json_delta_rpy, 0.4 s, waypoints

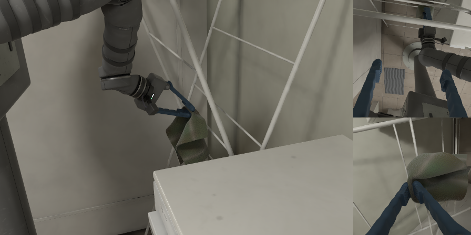R 519 200 905, 79 26 -56, -57 -6 -82, 4. L 330 218 1259, 0 0 -100, 16 -99 0, 124. Camera 404 -777 1328, 7 91 -41, 99 -10 -4

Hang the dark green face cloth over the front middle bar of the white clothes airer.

{"right": {"position": {"x": 92.2, "y": 16.3, "z": -17.3}, "rotation": {"roll": 0.7, "pitch": -4.0, "yaw": -1.5}, "grip": 0.00}}
